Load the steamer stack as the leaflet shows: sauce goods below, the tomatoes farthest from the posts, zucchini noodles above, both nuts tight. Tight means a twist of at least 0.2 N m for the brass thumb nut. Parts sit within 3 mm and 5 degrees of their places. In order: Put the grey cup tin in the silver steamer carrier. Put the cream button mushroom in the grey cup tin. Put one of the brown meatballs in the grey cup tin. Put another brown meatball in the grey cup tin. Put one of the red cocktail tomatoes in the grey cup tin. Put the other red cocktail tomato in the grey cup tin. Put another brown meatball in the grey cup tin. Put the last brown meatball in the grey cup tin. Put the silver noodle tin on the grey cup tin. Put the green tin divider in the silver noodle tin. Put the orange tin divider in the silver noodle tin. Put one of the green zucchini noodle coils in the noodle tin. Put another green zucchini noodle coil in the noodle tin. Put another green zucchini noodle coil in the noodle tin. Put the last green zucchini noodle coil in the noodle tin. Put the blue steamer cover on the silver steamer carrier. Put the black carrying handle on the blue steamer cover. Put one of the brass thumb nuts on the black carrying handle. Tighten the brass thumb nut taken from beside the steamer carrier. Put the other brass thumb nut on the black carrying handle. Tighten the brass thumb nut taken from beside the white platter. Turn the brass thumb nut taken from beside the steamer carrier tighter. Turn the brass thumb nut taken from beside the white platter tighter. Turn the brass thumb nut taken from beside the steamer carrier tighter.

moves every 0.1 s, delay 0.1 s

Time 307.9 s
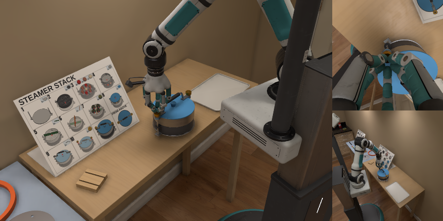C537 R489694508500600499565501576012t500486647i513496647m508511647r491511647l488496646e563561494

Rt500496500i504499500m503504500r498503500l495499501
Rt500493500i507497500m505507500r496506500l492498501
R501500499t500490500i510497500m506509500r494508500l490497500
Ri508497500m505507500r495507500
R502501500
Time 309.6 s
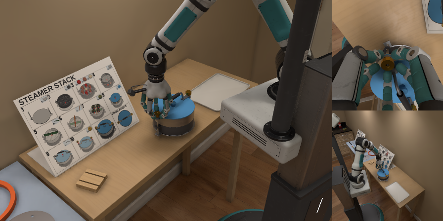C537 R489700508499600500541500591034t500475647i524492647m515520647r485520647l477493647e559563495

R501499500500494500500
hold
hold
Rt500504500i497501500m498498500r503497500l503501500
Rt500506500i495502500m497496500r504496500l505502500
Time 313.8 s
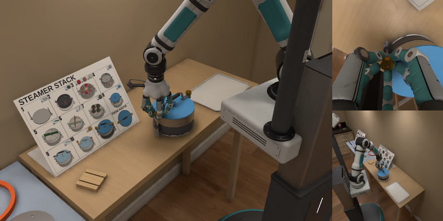C537 R489700508500600500587500550031t500476647i522493646m514519647r487519646l478493646e559563495

Rt500501500
Rt500501500m499500500
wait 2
R502499499500487500500
R502499499500475500500
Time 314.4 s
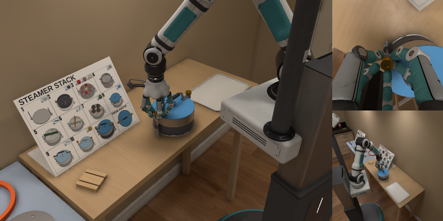C537 R489700508500600500585500552033t500476647i523493647m514520647r486520646l477493647e559563495

R501499500500471500500
R501499500500470500500
R501499500500470500500
R502499500500473500500
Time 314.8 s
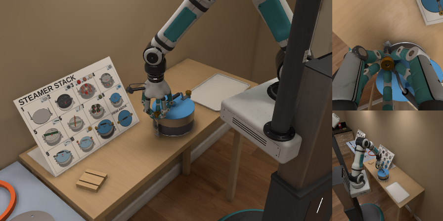C537 R489700508500600500554500584032t500476647i523493647m514520647r486520646l477493647e559563495

R502499500500483500500
hold
R501499500
hold
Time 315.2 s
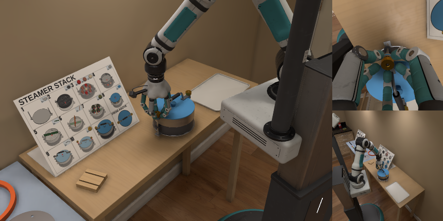C537 R489700508500600500536500593033t500476647i523493647m514520647r485519646l477493647e559563495

Rt500502500i498501500m499498500r501499500l502500500
Rt500505500i495502500m497496500r503496500l505501500
Rt500505500m497496500
Rt500505500i495501500m497495500r503496500l505502500
Rt500506500i495501500m497495500r504496500l505502500
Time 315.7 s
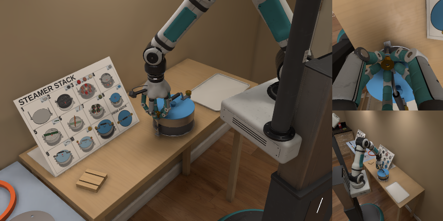C537 R489700508500600500536500593025t500480647i519494647m512517647r487516647l481493647e559563495

Rt500500499i499500500m500499500r503496500l501500500
Rt500504498i495501498m497496497r503497498l504502498
Rt500509495i489504494m493490493r506492494l511504494
R501500500500501500500t500514493i482506489m489485489r510487490l517506490
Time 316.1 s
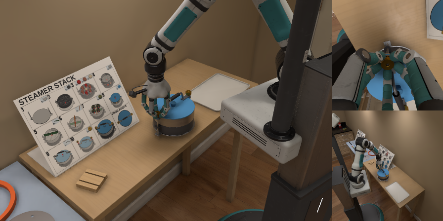C537 R489700508500600500536500593023t500480647i518494647m511516647r489515647l482494647e559563495

R501500500500506501500t500515492i481506488m489484489r510486489l519506489
R501499500500512501500l518506489
R501499500500515500500i482506489r509485490
R501499500500515500500l518504490
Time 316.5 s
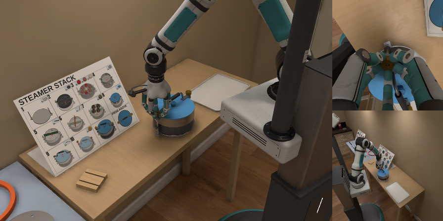C537 R489700508499600500547500588021t500481647i517493646m511514646r491515646l483496646e559563495

R501499500500515500500
R501499500500515500500i483510490m487486490r506483491l518501490
R501499500500515500500
R501499500500515500500i484513489m486488490r504481490l519498489
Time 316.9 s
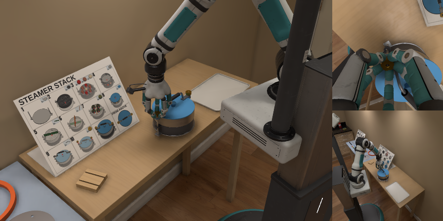C537 R489700508500600500566500575020t500482646i516491646m512512646r492516646l482497646e559563495

R501499500500515500500
R501499500500515500500i485514489m485489490r503480490l520497489
R502499500500515500500
R502498500500514500500
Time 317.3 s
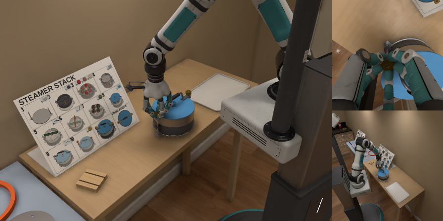C537 R489700508500600500581500559020t500482646i516492646m511513646r492516646l482496646e559563495

R501499500500509500500i485515489r503480490l520497490
hold
Ri486515489r502479489l521496489
R501499500500501501500
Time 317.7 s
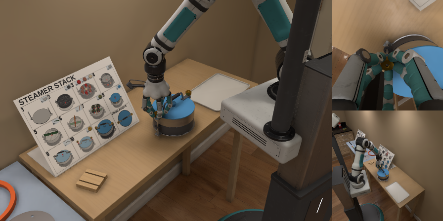C537 R489700508500600500586500551020t500482646i516493646m511513646r491516646l482496646e558563495

hold
hold
Rt500510495i488507493m490491493r506487493l516498492
Rt500503499i496504498m496497498r501494498l506499498
Rt500499500i501500500m501500500r499500500l499500500
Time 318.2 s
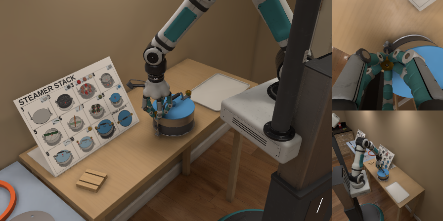C537 R489700508499600500586501550021t500481647i516492646m511514646r490516646l482495647e559563495

Rm500501500r499500500
Rt500499499m500501499r499500499
R502499499i501500499m500501499r499500499l500499499
Rt500497500i503500500m501502500r498502500l498498500
Rt500497500i504499500m502503500r497503500l496498500
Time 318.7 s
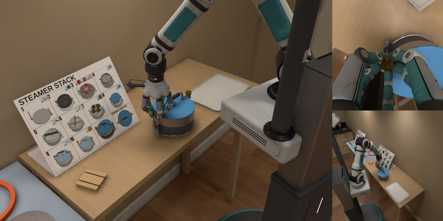C537 R489700508499600500587501550025t500479646i518492646m512515646r489518646l480495647e559563495

Rr497502500l497499500
Ri503500500m501503500
Rr499500500l500499500
hold
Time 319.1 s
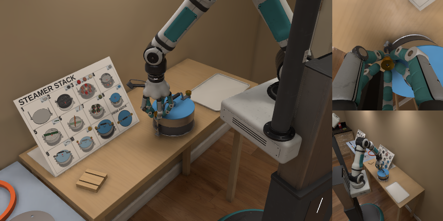C537 R489700508499600500587501550032t500476646i523492647m514519646r486520646l477493647e559563495

Ri501501500
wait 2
R501499500500491500500
R501499500500481500500
R501499500500479500500
R502499500500481500500
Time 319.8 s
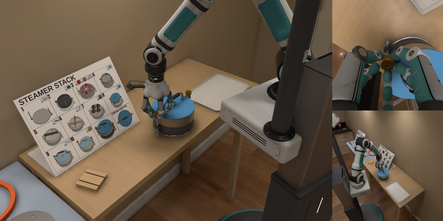C537 R489700508500600500576501565032t500476646i523493647m514519646r486520646l477493647e559563495

R502499500500488500500
R501498500500495500500
R501495500500498500500
R501492500
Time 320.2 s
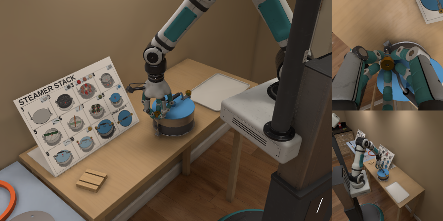C537 R489700508500600500565500576032t500476646i523493647m514519646r486520646l477493647e559563495

R502491500
R502490500
R501489499
R501489499
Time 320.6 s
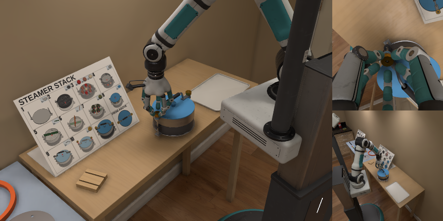C537 R489696508500600500565500576032t500476646i523493647m514519646r486520646l477493647e562562495

R501492500
hold
hold
hold
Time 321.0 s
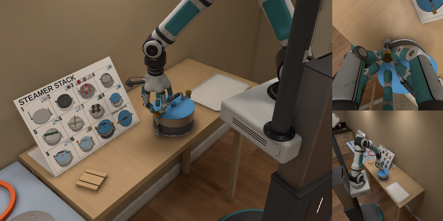C537 R489694508500600500565500576032t500476646i523493647m514519646r486520646l477493647e563561494

R505494503500498500500t500499500i501500500m501501500r499501500l499500500
R508487507500494500500
R513482513500484501500t500499500
R517480518500474501500
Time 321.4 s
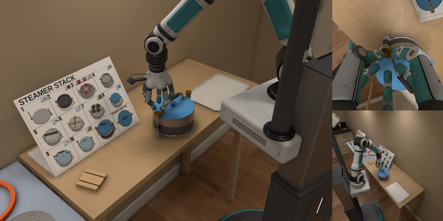C537 R492689511499600500555501583034t500475646i524492647m514520646r486520646l477493647e567559495

R520482521500467500500
R522486523501463499500
R522491524501461500500
R522495524500461500500
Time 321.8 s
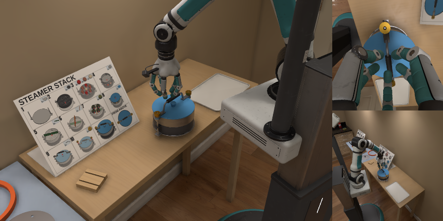C537 R501683521499600500504500600034t500475646i524492647m515520646r485521646l476493647e576556496

R522497524500461500500
R522499524501461500500
R522502524501461500500
R523505524501461499500
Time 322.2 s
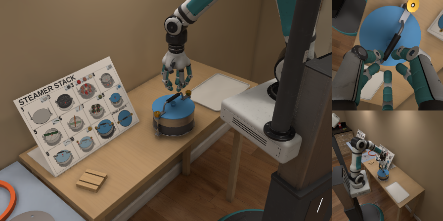C537 R510683532499600499448500585034t500475646i524492647m515520646r485521646l476493647e580555498

R523509525501462500500
R522514524500464500500
R519517520500471500500
R514517515501479500500
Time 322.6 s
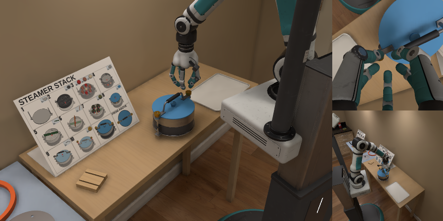C537 R519689542499600499412500548034t500475646i524492647m515520646r485521646l476493647e580555502

R510515509501489500500
R506511504501496500500
R503506502
hold
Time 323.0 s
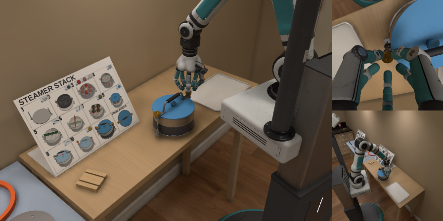C537 R521694545499600500408500538034t500475646i524492647m515520646r485521646l476493647e578557505

hold
hold
R502503499
R502508499
R501510499
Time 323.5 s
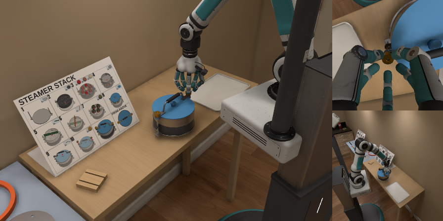C537 R521696545499600500408499538034t500475646i524492647m515520646r485521646l476493647e577557506

R501509500
R501507500500500500500
R501505500500499500500
R501502499500491500500
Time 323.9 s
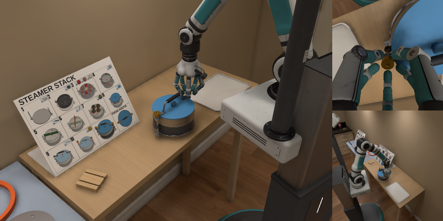C537 R521700545500600500407500538034t500475646i524492647m515520646r485521646l476493647e574558508

R502500499500482500500
R502499500500478500500
R501499500500479500500
R501499500500487500500
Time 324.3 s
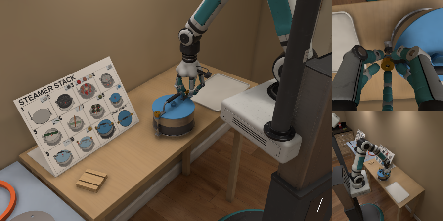C537 R521700545500600500400500509034t500475646i524492647m515520646r485521646l476493647e574559508

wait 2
Rt500501500i498500500m499499500r500499500l502500500
Rt500505500i495501500m497496500r502496500l505501500
hold
Rt500505500i495502500m497496500r503496500l505502500
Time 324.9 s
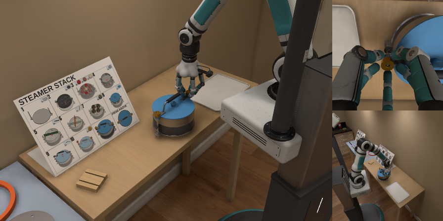C537 R521700545500600500400500505030t500478647i521493647m513518647r486519646l479493647e574559508

Rt500505500i495502500m497496500r503496500l505502500
Rt500499500i495502500m497496500l505502500
Rt500502499i498501499m499498499r501499499l502501499
Rt500507496i492503495m495493495r505493495l509503495
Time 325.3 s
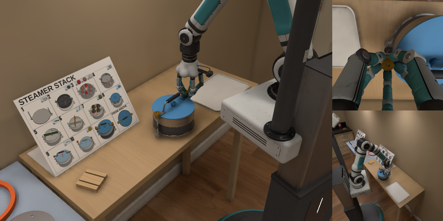C537 R521700545500600500400500505024t500479647i518494648m511516648r488516647l482494648e574558508

R502500500500501500500t500512494i486505491m491488491r509488492l515505491
R502499500500506500500t500514493i482506489m489485489r511485490l519506488
R501498500500512500500
R501498500500515500500r509485491l518505489
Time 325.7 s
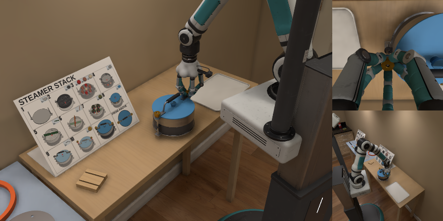C537 R521700545500600500401500515021t500482646i516493646m511515646r490516646l483495646e574559508

R501498499500515501500r507485491
R501498499500515501500i484509490r506484491l518503490
R502498499500515500500
R501498499500515500500t500511494i485511490m486489491r505483491l519500490
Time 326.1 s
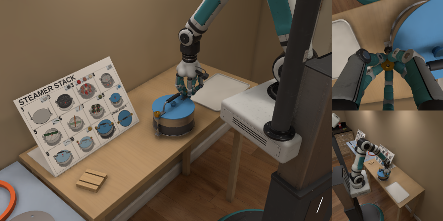C537 R521700545500600500407500536021t500483646i516492646m513513646r491517646l482497646e574559508

R501498499500515500500
R501498500500515500500i485513490r505482491l520498490
R501498500500515500500
R502498500500516500500i485514489m485490490r504482490l520497489
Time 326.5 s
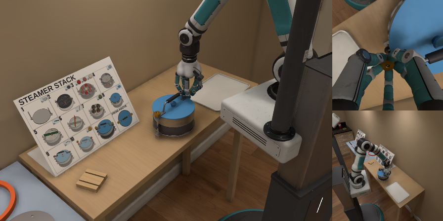C537 R521700545500600500417500556021t500482646i516492646m512513646r491517646l483497646e574559508

R502498499500515500500
R501498499500509500500
hold
Ri486514489m485490490r504482490l520497489
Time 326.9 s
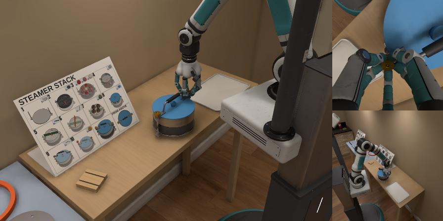C537 R521700545500600500425500567021t500482646i516492646m512514646r490516646l483496646e574559508

R502498500
Rt500508496i488507493m490491493r504486493l516498492
Rt500503499i496504498m496497498r502495498l505500498
Rt500499500i500499500m501500500r500501500l500501500
Ri501500500m500501500l499500500
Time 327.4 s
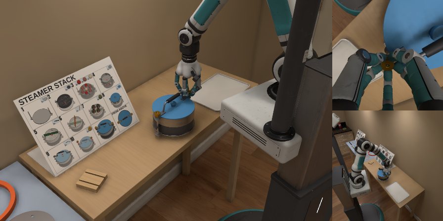C537 R521700545500600500425500567022t500481647i517492647m512514646r490517646l482496647e574559508

Rm500501500r499500500
Rt500499499i501501499r499500499l499499499
Rt500497499i503500499m501502499r498502499l497498499
Rt500496500m501503499r497502500
Rt500498500i503499500r498502500l498499500
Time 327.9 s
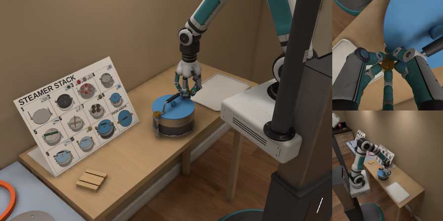C537 R521700545500600500426500567027t500479646i519491646m514516646r488519646l480495646e574559508

Rt500499500i502500500r499500500l498499500
Rt500499501i502501501m500501501l499499501
Rm500501501r500499501l499498501
Rr499500501
Rl500499500
hold
R501499499500498501500
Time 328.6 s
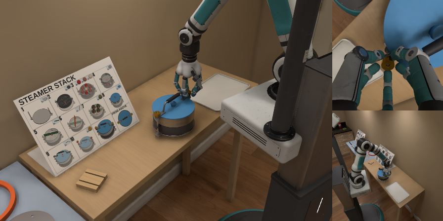C537 R521700545500600500426500567032t500476647i522492647m514519647r486520647l477493647e574559508

R501499499500488501500
R502499500500476500500
R502499500500471500500
R501499500500471500500
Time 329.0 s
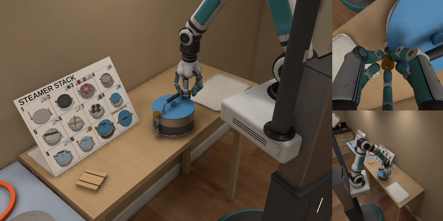C537 R521700545500600500412500547032t500476647i522492647m514519647r486520647l477493647e574558508

R501499500500471500500
R501500500500472500500
R502500500500483500500
hold
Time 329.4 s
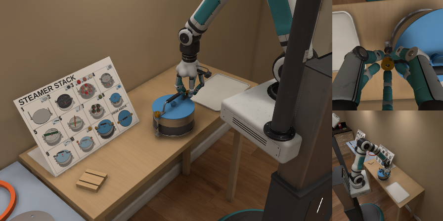C537 R521700545500600500400500507032t500476647i522492647m514519647r486520647l477493647e574559508

hold
R501498499500500501500
hold
hold
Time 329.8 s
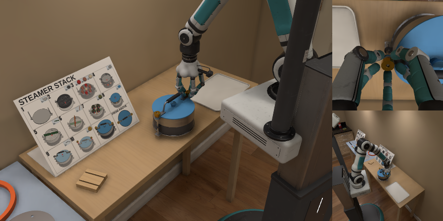C537 R521700545500600500400500506032t500476647i522492647m514519647r486520647l477493647e574558508

Rt500502500i498501500m499499500r501498500l502501500
Rt500506500i495502500m497496500r503496500l505502500
hold
Rt500506500i495502500m497496500r503496500l505502500
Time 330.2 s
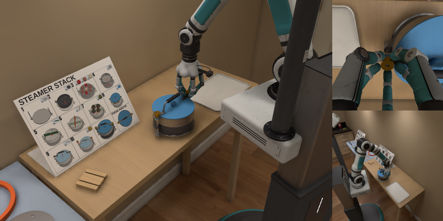C537 R521700545500600500400500506025t500481647i519493647m512517647r488517647l480494647e574558508

Rt500502500i494502500m497496500r503495500l501500500
Rt500502499i498501499m499499499r501498499l503500499
R501500500t500507496i491503495m495493495r505493495l510503495
Rt500512493i485505490m491488491r510487490l517505490
Rt500513493i484506490m490487491r510486490l517506490
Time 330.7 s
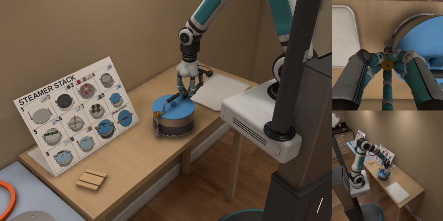C537 R521700545500600500400500506021t500482647i518494647m511515646r488516647l481494647e574558508

Rt500510495i487504492m492490493r508489493l514504492
R501499500501501500500i487504493m492490494l513503493
R501499500500506500500
R501499500500512500500
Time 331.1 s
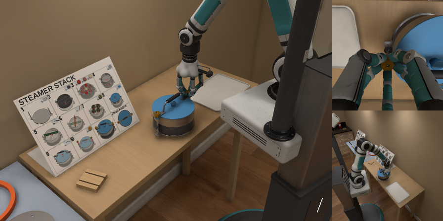C537 R521700545500600500400500507020t500483647i517494647m511514646r489515646l482495647e574559508

R501499500500515500500
R501499499500515500500t500511494i485505491m489490492r508488492l516502492
R501499499500515500500t500512493i484507490m487489491r508486491l518502491
R501499499500515500500t500513493i482508489m485488490r507484490l519501490
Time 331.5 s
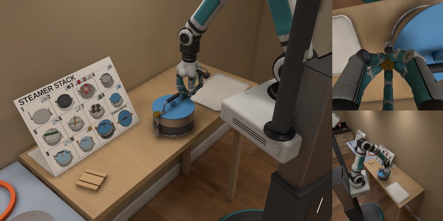C537 R521700545500600500404500529020t500482647i517492646m513513646r491516646l482496646e574559508

R501499499500515500500m484489490r506483491
R501499499500515501500i483510490m483490490r505482491l519500490
R501498499500516501500i484511490m482491490r504482491l518499491
R501498500500516500500i486512490m481491490r503481490
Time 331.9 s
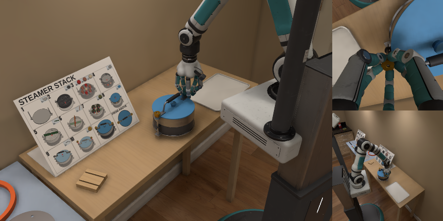C537 R521700545500600500413500549021t500483647i515491646m514512646r493518646l482497646e574558508

R501499501500516500500i487513491m481492490r503479490l520497490
R501499501500515500500t500513493i488514491m480494490r502479490
R502498501500509500500i489515491r501478490l521495489
Rm478496491r499478490l521494489
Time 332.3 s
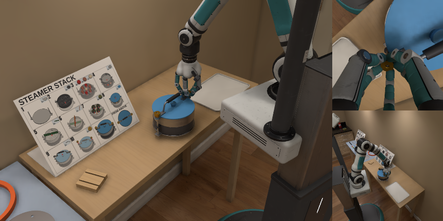C537 R521700545500600500425500566020t500483646i513491646m515510646r494518646l481497647e574559508

Rt501513493i490516492r499477490l522493489
Rt501513493i491517492r498477490
R502499500500500500500
hold
hold
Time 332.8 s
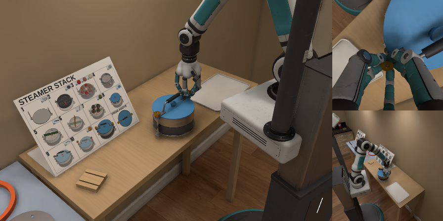C537 R521700545500600500424500565020t500483646i514492646m514510646r494518646l482495647e574559508

hold
Rt501511494i491514493m484492491r499480491l519496490
Rt500505498i496505498m494497497r501493497l508499497
Rt500499500i500499500m500501500r499500500l500501500
Ri501500500r499500500l499500500
Rt500499500m499502500r498500500
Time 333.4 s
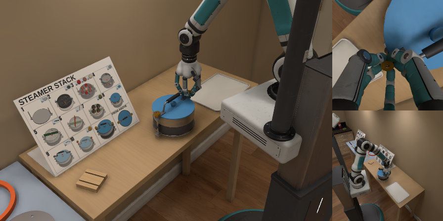C537 R521700545500600500425500566023t500482647i515490646m517510646r494520646l480496647e574559508

Ri501501500m499502500l499498500
Rt500498500i502501500m500503500r498501500l498498500
Rt500495500i506500500m500506500r495503500l496497500
Rt500494500i508501500m500507500r493502500l497498500
Rt500496500i506501500m498506500r494500500
